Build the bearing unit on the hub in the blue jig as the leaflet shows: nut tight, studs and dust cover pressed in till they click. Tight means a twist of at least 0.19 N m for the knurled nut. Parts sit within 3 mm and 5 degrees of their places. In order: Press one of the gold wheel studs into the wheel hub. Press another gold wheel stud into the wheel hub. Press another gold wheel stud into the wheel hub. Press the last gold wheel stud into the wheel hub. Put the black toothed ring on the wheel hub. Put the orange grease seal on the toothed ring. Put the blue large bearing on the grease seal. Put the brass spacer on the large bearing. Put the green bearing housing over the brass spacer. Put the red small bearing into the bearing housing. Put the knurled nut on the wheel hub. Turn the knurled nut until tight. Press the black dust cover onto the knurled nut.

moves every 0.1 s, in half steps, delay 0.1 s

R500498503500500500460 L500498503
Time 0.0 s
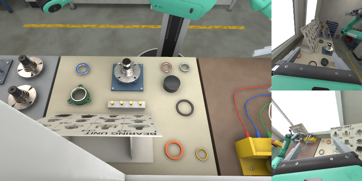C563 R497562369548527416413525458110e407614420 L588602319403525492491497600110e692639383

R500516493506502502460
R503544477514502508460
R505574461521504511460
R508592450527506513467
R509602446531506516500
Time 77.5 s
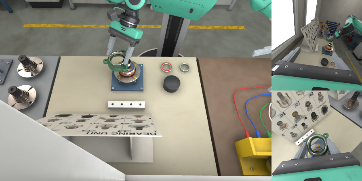C563 R482631353465578448417500556067e415571414 L588602319403525492491497600110e692638383

R517522523500510500500
R505518514
hold
R499496504
hold
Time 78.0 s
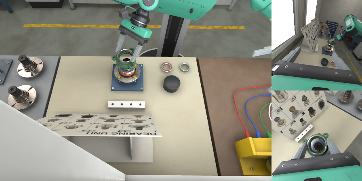C563 R487634358461578451421500562067e421571407 L588602318403525492491497600110e692638383

R500500503
R502518504
R502540507
R501548506
R499544504e503524487
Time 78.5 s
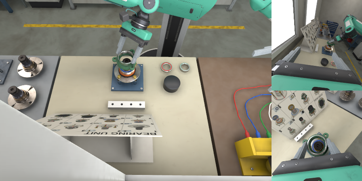C563 R488637358461578451421500562067e421573405 L588602319403525492491497600110e692638383

R499534504e503518490
R499524504e503514492
R500518503e503516492
R500516503e502512494
Re500504497
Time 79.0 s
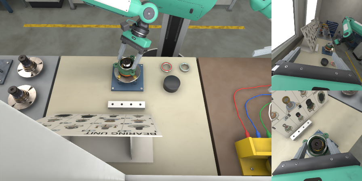C563 R488647358461578451421500562067e422579402 L588602319403525492491497600110e692639383

R499500504
hold
hold
R498500503500500500514
R498500503500500500510
hold
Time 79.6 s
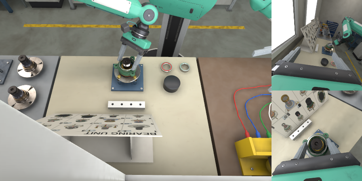C563 R488649358461578450421500562070e422579402 L588602319403525492491497600110e692638383

hold
hold
hold
R505476504501494498500
R516458505501488498500
R547458514501478498504
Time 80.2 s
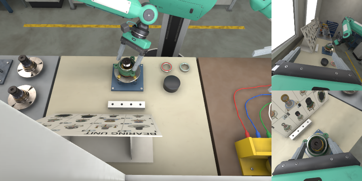C563 R488649358461578451421500562077e422578403 L588602319403525492491497600110e692639383

R579476525503468500500e535478471
R597498529504464498497e551488456
R599516528504462498500
R595530530504462498500
R594536532504462498500
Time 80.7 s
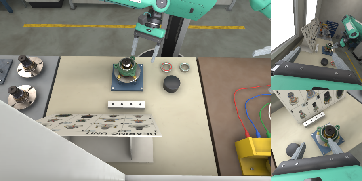C563 R508644363477580444407499537078e431574395 L589602319403524492491497600110e692638383

R590540531504464498500e558526451
R587544528504464498500e557528455
R575544524504468498500e548530464
R560542521504472498500e539530472
R539536515502478497500e522526484
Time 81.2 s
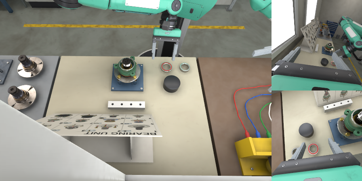C563 R529654369494582443400499508078e447581383 L588602319403525492491497600110e692638383

R523528513501484498500
R510516507
hold
hold
hold
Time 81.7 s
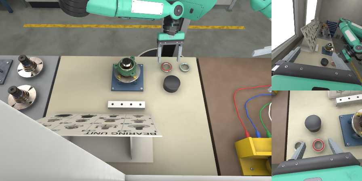C563 R537661372503583444400500494078e450586380 L588602319403525492491497600110e692638383

hold
hold
R498520503
R498540503
R498548503
R498542503
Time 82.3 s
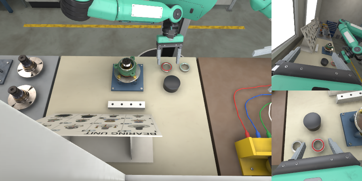C563 R537667372503583444400500494078e451589379 L588602319403525492491497600110e692638383

R499530504e501522496
R499520504e502510497
hold
R499502502
hold
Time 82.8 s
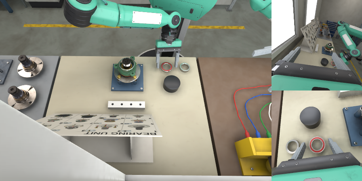C563 R537673372503583444400500494078e452595378 L588602319403525492491497600110e692638383

hold
R499498504500500500468
hold
hold
hold
hold
